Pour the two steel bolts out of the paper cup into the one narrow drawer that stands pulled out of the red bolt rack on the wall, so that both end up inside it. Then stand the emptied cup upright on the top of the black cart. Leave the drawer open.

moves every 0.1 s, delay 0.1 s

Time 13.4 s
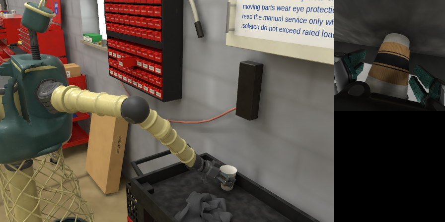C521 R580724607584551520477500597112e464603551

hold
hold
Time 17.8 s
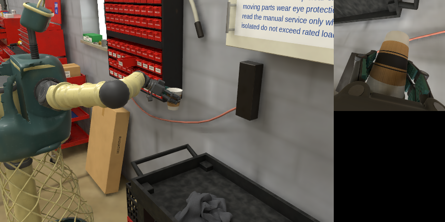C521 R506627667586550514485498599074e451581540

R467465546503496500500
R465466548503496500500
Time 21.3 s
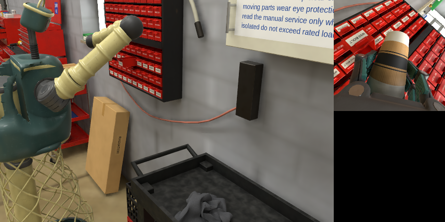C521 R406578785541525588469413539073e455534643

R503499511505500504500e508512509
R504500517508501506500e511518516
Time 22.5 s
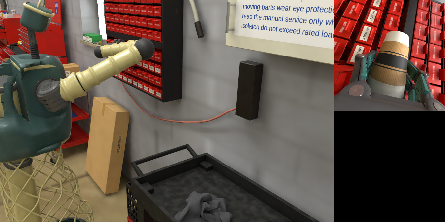C521 R413583809543497590505400494073e468569668

R503498496510500506500
R502498496509500506500
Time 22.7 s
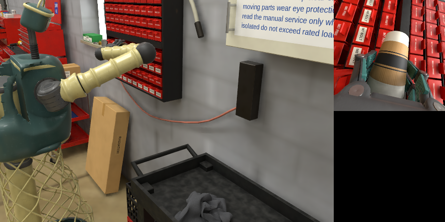C521 R414583808543492590510401486073e470573668

R502498496509500506500
R502498496509500505500
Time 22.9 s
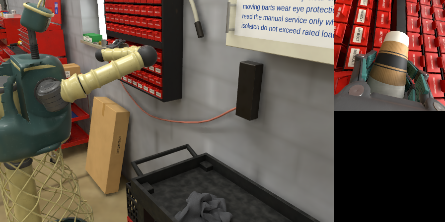C521 R415583807544489589513403481073e471575668

R502498496510500505500
R502498496510500506500
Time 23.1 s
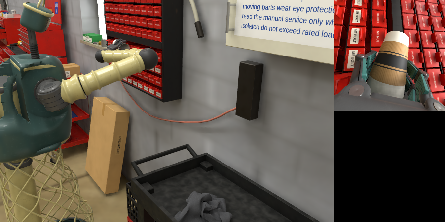C521 R415582806544484588519405473073e472580668

R502498496509500506500
R503497495509500506500
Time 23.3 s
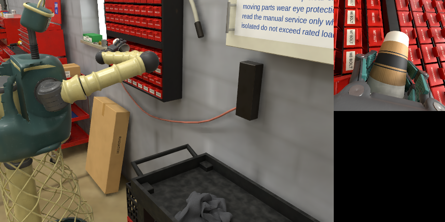C521 R416582805545480587523409467073e473584669

R503498495509500506500e504520502
R503499495509500506500e504523503
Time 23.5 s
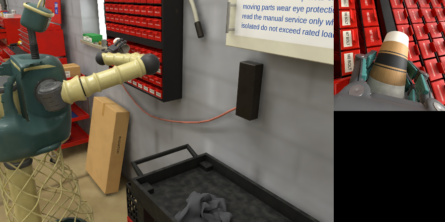C521 R417581804546477586528412461074e474588669

R504499495510500506500e503521503
R503499496510500505500e502518503
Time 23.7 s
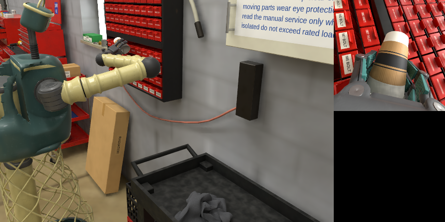C521 R417581803547473584532417455074e475593670

R502499496509500505500
R502499496507501505500
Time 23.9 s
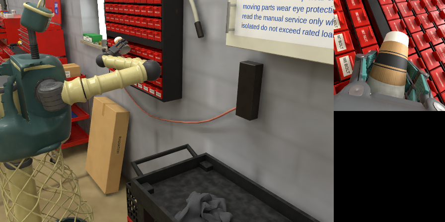C521 R418581802548470582535420451074e475595670

R502500497506501504500
hold
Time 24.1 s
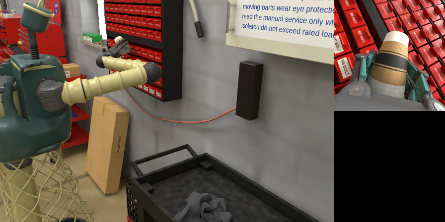C521 R419581801550468580538425446074e475598670

hold
hold
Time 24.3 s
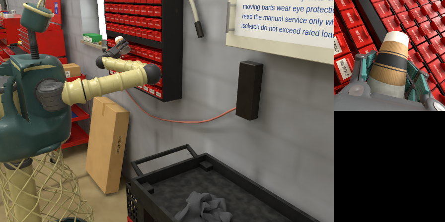C521 R419581801551466579539427444074e475599671

hold
hold
R498498496496500497500
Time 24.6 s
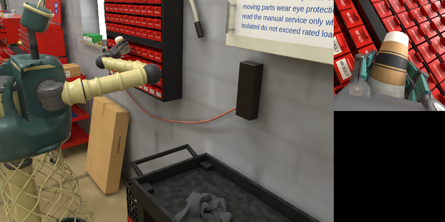C521 R419581801551466579539427444074e475599671

R498496491492500494500
R499494483488500492500
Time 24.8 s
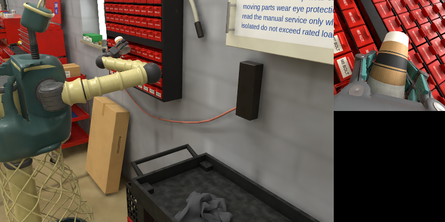C521 R419581800550468580536423447074e476598670

R502494477484500490500
R509492467480500487500
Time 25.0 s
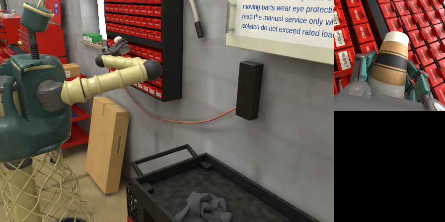C521 R419579794547474584529414458074e477588661

R516492457477501485500
R523492448476502485500e499455421
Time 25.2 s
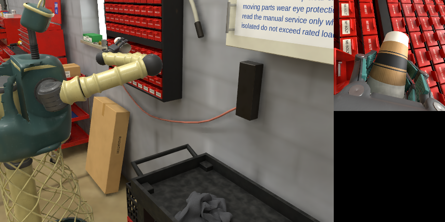C521 R423578785545483588517405472074e478577647

R529495442475502486500e494461412
R536499441476503486500e489468409
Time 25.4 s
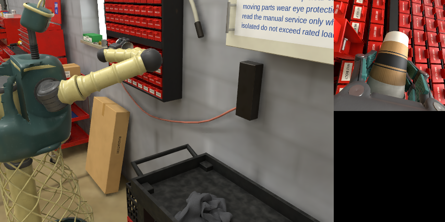C521 R429577773545494589506401490073e477569628

R540502441477503487500e484476410
R540506442478504488500e482485414
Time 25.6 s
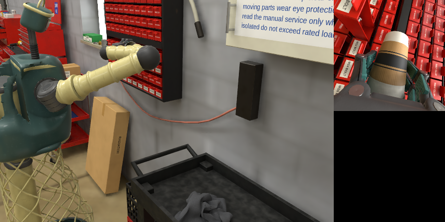C521 R436577763547501588497400503073e476566618

R539510442478504489500e478492421
R540514444478504489500e477499429
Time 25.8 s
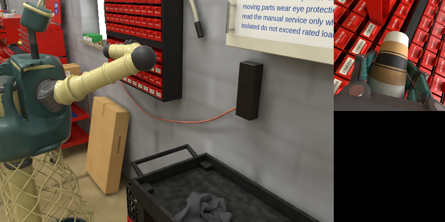C521 R445579750550510586488402519074e472563598

R542516446479505489500e478504437
R542520448479505490500e480510445
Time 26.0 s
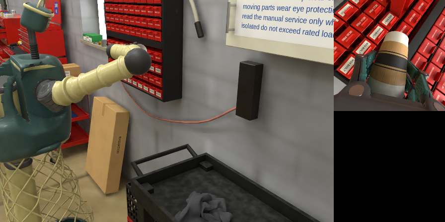C521 R456583735554521581478410537074e466564575

R542524449479506491500e481513451
R541527450479506491500e483517457
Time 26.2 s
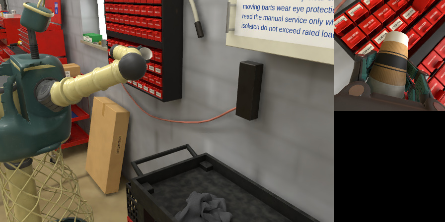C521 R466588724559528575474418551074e462568564

R542529449480506491500e484521461
R542530450481506492500e486524465
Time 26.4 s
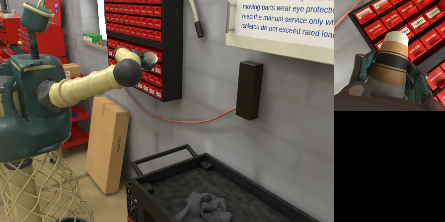C521 R475594712564534569470429564073e458573554

R541532452481507493500e489525470
R539534453482507494500
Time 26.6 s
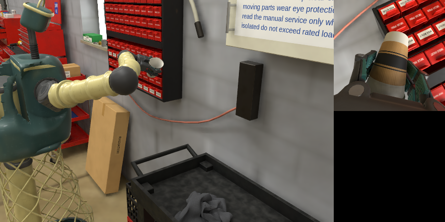C521 R484601702569539561469440574073e455579547

R538535453483507495500
R539535451484507495500
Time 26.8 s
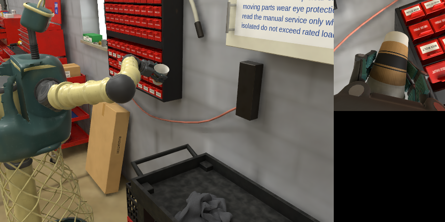C521 R490607694572543555470448580073e454582544

R540535450485507495500
R539536451487506496500
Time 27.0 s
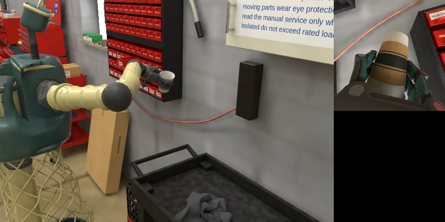C521 R501617680577546544472462588073e449593535

R539538453487506496500
R539539454488506497500
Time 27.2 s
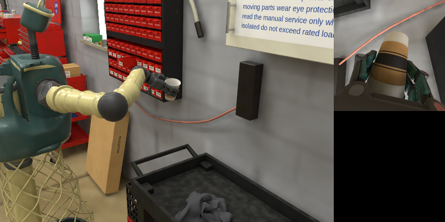C521 R510625670580548537474471592073e446600530

R538539455489505497500
R538540455490505497500
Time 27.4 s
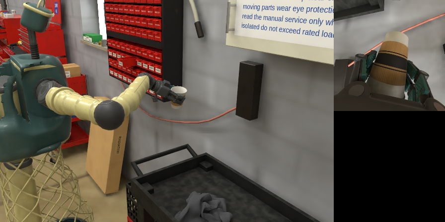C521 R519634660581549531477479595073e443607526

R538540455491505498500
R539538457492504498500
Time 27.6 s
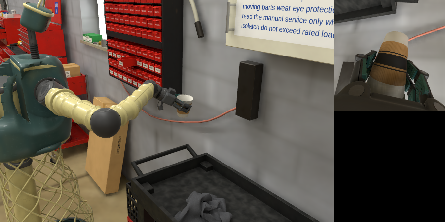C521 R527643651583550525480485597073e439613523

R540537458493503498500
R542539459494502498500
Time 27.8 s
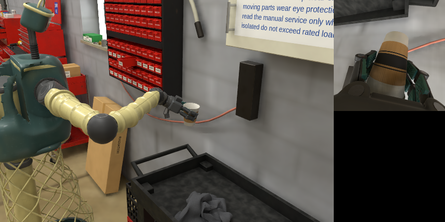C521 R534649644584550522481489598074e438615521

R544541460495501499500
R544543463496500499500
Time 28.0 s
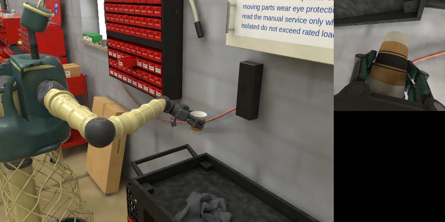C521 R546661633584550519481494598074e435619519

R544543465496499499500
R543544468497499499500
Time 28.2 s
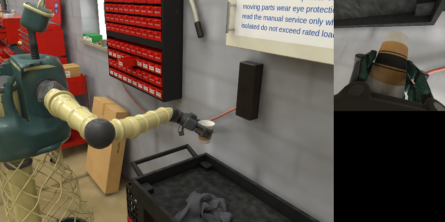C521 R555671625584550519480497598074e436619520

R541547470498499499500
R539549473498499499500
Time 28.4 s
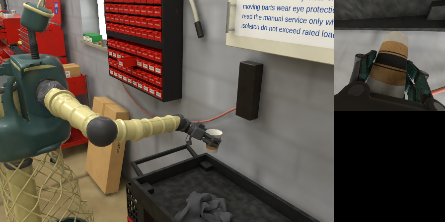C521 R563678620584550519480498598074e437618521

R535549476498499499500e525487520
R528549481e525493522
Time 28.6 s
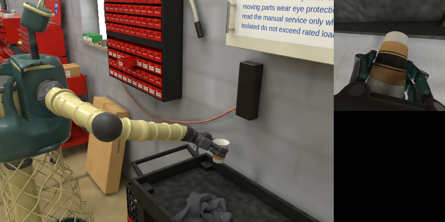C521 R571689614584550519479499598074e442615524

R521550486499499500500
R514544493
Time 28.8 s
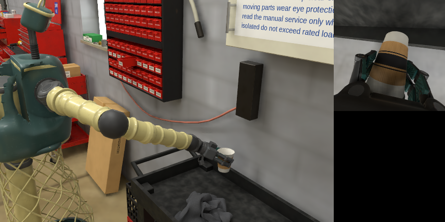C521 R578703609584550520478500597074e449613532

R508539497
R504533501
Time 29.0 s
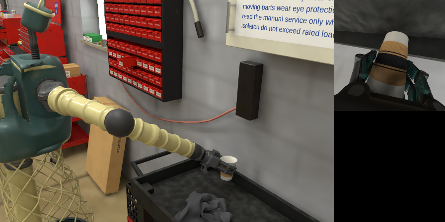C521 R580713607584550520477500597074e453614536

R501526503500499499500
R499519504
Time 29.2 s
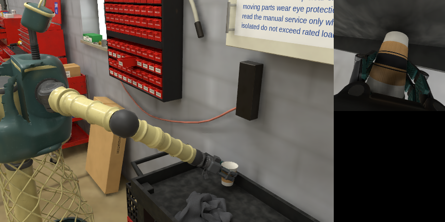C521 R581719607584550520477499597074e456615539

R499512503
R498505504
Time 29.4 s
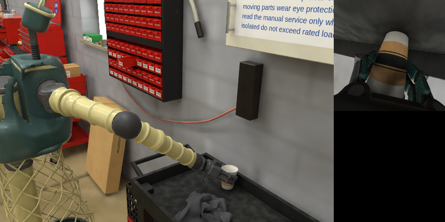C521 R582722607584550521476499597074e457616540

hold
hold
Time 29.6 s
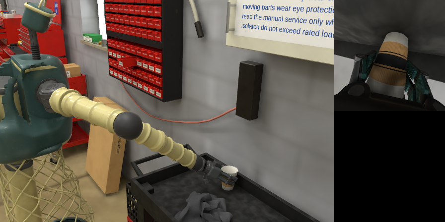C521 R581723607584550520477500597074e457616541

hold
hold
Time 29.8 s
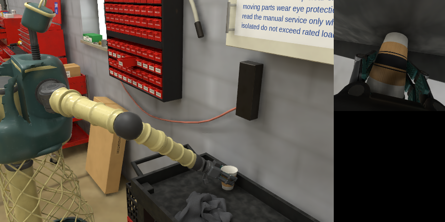C521 R581723607584550520477500597074e457616541

hold
R499498501
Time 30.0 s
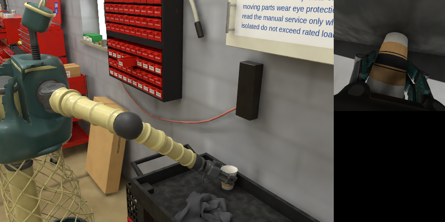C521 R581723608584550520477500597073e457616541

R498497501
hold
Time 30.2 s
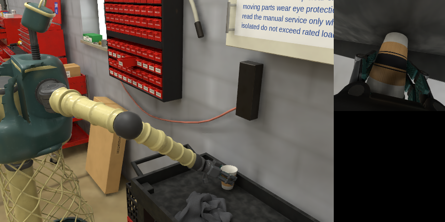C521 R581723608584550520477500597073e457616541

hold
hold
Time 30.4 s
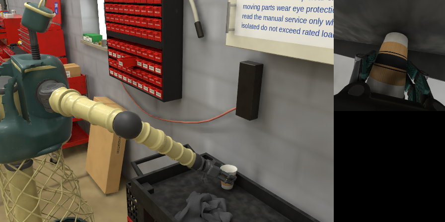C521 R581722608584550520477500597073e457616541

R500502500
R500504500
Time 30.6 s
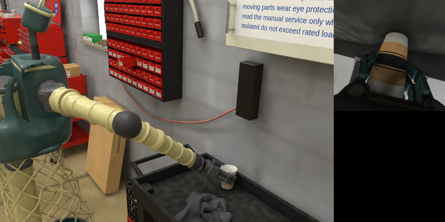C521 R581723608584550520477500597073e457616541

hold
R500500501500500500539
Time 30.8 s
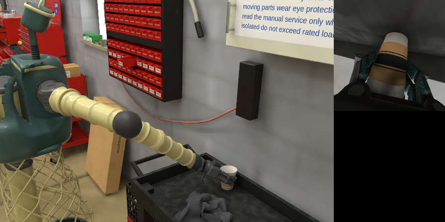C521 R581723608584550520477500597074e458617541

R500500500
hold
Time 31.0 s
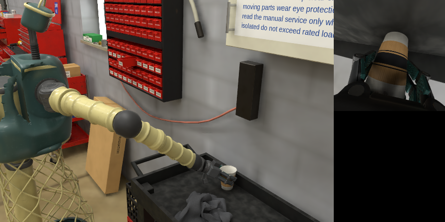C521 R581723608584550520477500597098e458617541

hold
R499499500
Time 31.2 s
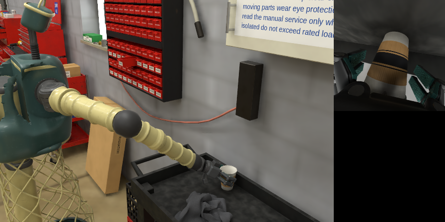C521 R581723608584550520477500597112e458617541

R495494499
R490487498
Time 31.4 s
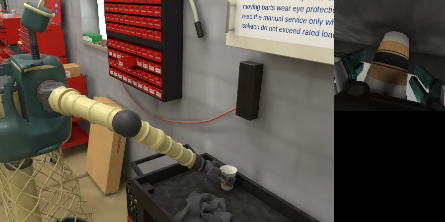C521 R580723608584550520477500597112e457616540

R485479497
R482474497
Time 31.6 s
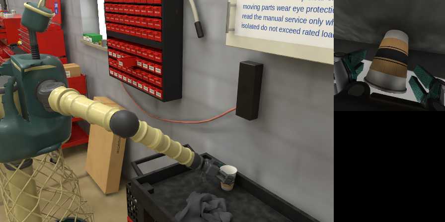C521 R577718607584550520477500597112e453615536

R481466498
R480459498
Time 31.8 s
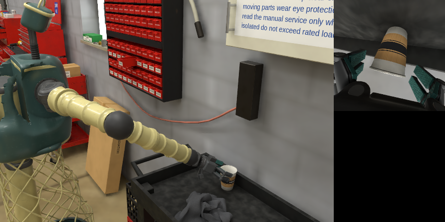C521 R574714606584550520477500597112e451615533

R482455499
R485456500500500500500
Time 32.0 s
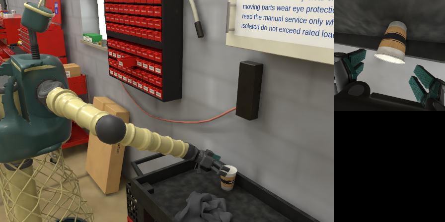C521 R570704605584550520477500597112e444616526

R489461502
R493468502
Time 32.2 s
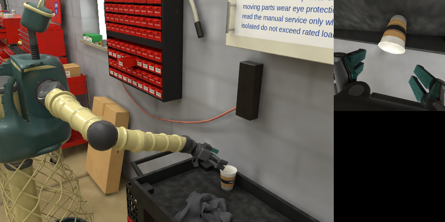C521 R567693605584550520477500597112e435621519

R495476502
R496483502
